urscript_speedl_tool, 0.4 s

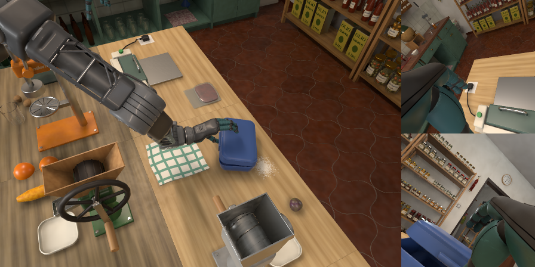R 91 834 681, 73 66 16, 65 -75 15, 79, tips 15 -1 125, 21 93 125, 4 93 125, -12 94 122. L -401 554 1079, 0 100 0, -42 0 -91, 96, tips 15 12 123, 21 -106 124, 4 -106 125, -13 -107 122. Base. Camera 1790, 0 77 63, 100 0 0

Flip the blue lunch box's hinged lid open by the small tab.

speedl(in_tool([-0.014, 0.121, -0.040, 0.15, 0.01, 0.01]), a=5) # right
rq_move(49) # right
set_thumb([0.000, 0.003, 0.000]) # right
set_index([0.000, 0.000, 0.000]) # right
set_middle([0.000, 0.000, 0.000]) # right
set_ring([0.000, 0.000, 0.000]) # right
speedl(in_tool([0.000, 0.000, 0.000, 0.00, 0.00, 0.00]), a=5) # left
rq_move(0) # left
set_thumb([0.000, 0.000, 0.000]) # left
set_index([0.000, 0.000, 0.000]) # left
set_middle([0.000, 0.000, 0.000]) # left
set_ring([0.000, 0.000, 0.000]) # left
set_base([0.000, 0.000, 0.000])
